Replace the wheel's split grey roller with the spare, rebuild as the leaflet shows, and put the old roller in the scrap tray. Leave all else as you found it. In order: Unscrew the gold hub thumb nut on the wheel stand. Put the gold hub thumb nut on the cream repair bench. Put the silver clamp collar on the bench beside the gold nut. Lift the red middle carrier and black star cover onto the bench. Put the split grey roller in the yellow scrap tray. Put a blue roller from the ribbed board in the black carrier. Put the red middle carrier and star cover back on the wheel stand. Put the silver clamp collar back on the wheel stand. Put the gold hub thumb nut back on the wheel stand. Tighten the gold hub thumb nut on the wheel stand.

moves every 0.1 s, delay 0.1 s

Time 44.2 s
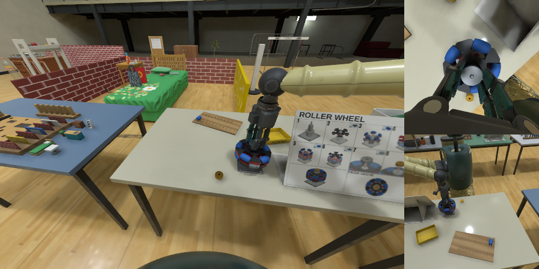C537 R557589356500600500523500403040e656514290

R464483503500515500500e473475513
R452494503500517500500
R448507503500518500500
R450516503500519501500e456477526
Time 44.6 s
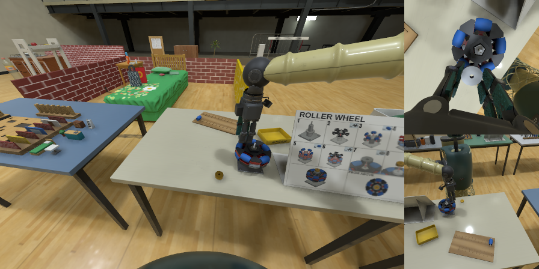C537 R541584357501600500500500400040e644504294

R455524503501520501500e459484527
R461532504501519501500e461489527
R469541503500519501500e464494526
R476546502500519501500e468498524
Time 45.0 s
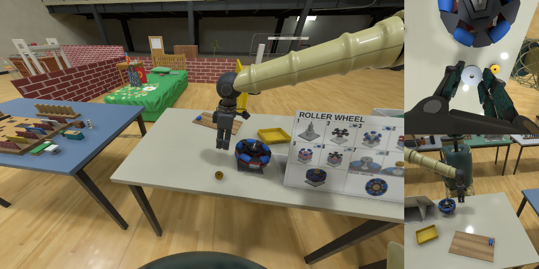C537 R523595358501600500472500404040e625496306

R483548501500519501500e471501523
R487545500501517501500e474502520
R493536499501513500500e481503515
R498524499500509500500
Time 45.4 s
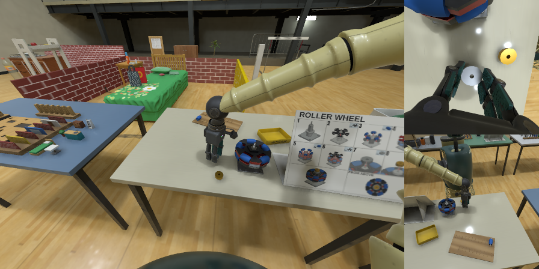C537 R516616359500600500446500416040e609495317

R501515500500505501500
R501509500
R500504500500501500500
hold
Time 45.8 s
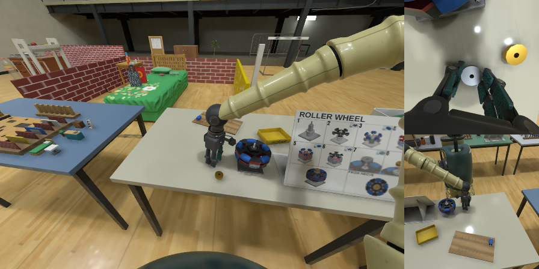C537 R516620359500600500442499418040e608496319

hold
R500500500
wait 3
R500500500500500500520
hold
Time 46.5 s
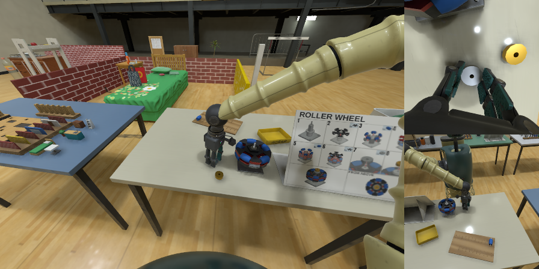C537 R516620359500600500442499419041e608496319

hold
hold
R499496500
R499486500499501499500
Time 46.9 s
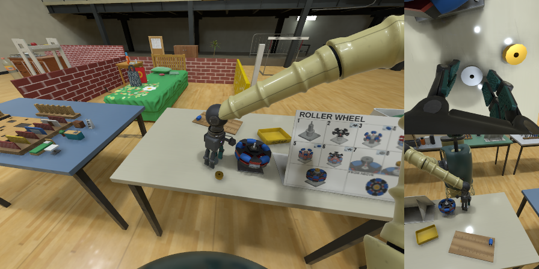C537 R516620359500600499442499419060e608496319

R500474499498504498500
R501463499495509496500e500488488
R502457499492513495540e498488488
R504455500490515494540e496488489
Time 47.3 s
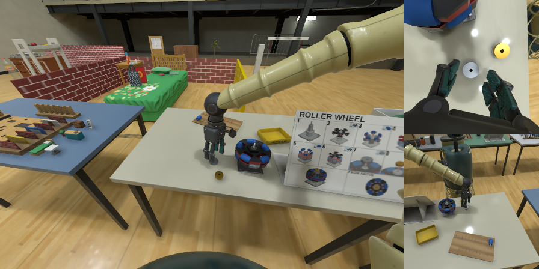C537 R516608359503600495434498424060e608493315

R509457499490515494540e498488487
R519460496490515494529e505489484
R529468494491515494500e512493483
R538478493491515494500
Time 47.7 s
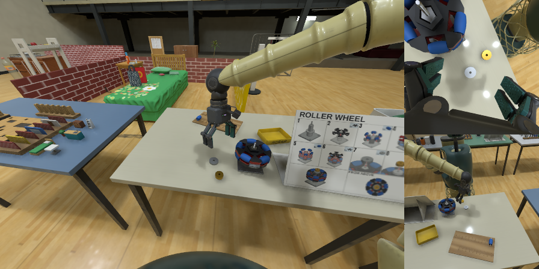C537 R522590357508598480419495441112e609487309

R543486493490515494500
R545492492490515494500e521502486
R544496492490515494500e521504488
R542503492490514494500e518506491
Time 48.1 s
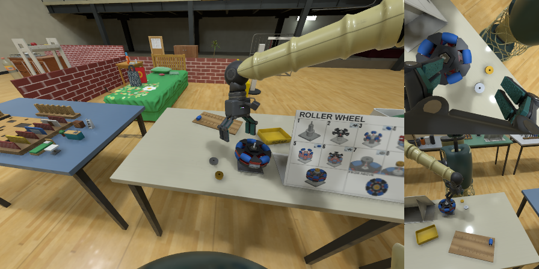C537 R540584355510593465408495462112e618487301

R535510494491513494500e513506496
R522520496493511494500e505507506
R510525498494509495500
R503523500
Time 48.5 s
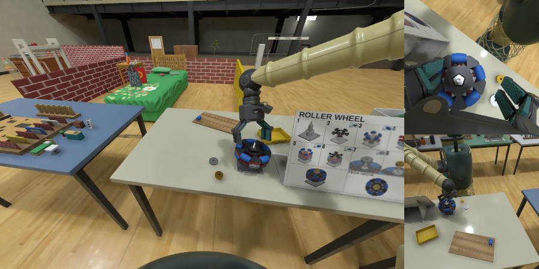C537 R552590352509588453402499480112e624490300

R501515500499502499500
R500506499
hold
hold
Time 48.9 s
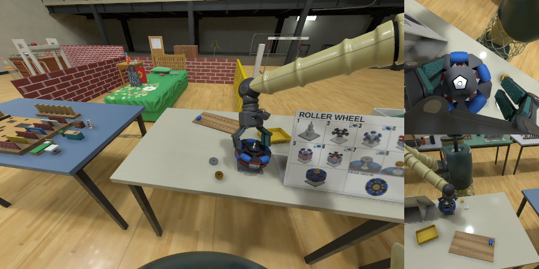C537 R553595353508587451401500483112e622492303

R500506500
R500511500500499500500
R500513501
R500512501
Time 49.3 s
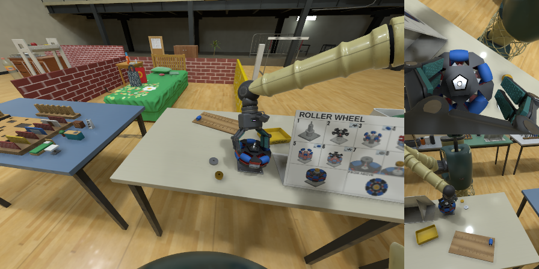C537 R553599353509587451402500482112e622492304

R501509500
R501506500
hold
hold
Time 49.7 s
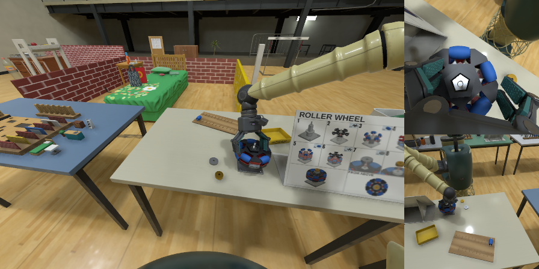C537 R554602353509587451402500482112e622493306

R500501501500500500476
hold
hold
hold
